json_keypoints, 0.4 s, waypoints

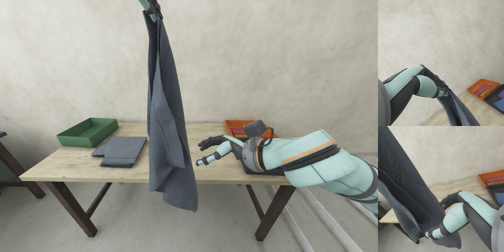R 438 -33 1134, 8 87 -48, 98 -16 -12, 61, tips 13 2 105, 18 76 105, 3 76 105. L 509 67 1426, 38 -47 -80, -86 13 -49, 0, tips 12 -34 106, 18 -43 106, 3 -43 106. Base. Head 0 18. Camera 183 0 1351, 88 0 -48, 0 -100 0
{"right": {"points": [427.7, -137.8, 1191.9, 398.0, -26.5, 1139.2, 477.6, -39.5, 1129.3], "thumb": [12.7, 2.4, 104.8], "index": [18.0, 76.4, 105.1], "middle": [3.3, 76.2, 105.1]}, "left": {"points": [463.6, 123.4, 1521.3, 500.4, 68.0, 1420.9, 517.6, 65.3, 1430.7], "thumb": [12.1, -33.5, 105.8], "index": [17.8, -43.3, 105.8], "middle": [2.9, -42.6, 106.4]}, "base": [0.0, 0.0, 0.000], "head": [0.000, 0.315]}

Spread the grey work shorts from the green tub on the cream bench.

{"right": {"points": [427.5, -137.8, 1192.0, 397.9, -26.5, 1139.3, 477.2, -39.5, 1129.4], "thumb": [12.6, 2.9, 104.8], "index": [18.2, 76.1, 105.1], "middle": [3.3, 76.7, 105.1]}, "left": {"points": [463.4, 123.6, 1521.9, 500.1, 68.1, 1421.6, 517.4, 65.5, 1431.3], "thumb": [15.4, -57.7, 95.2], "index": [16.0, -26.1, 97.8], "middle": [3.9, -34.2, 101.8]}, "base": [-0.1, -0.3, 0.000], "head": [0.000, 0.316]}
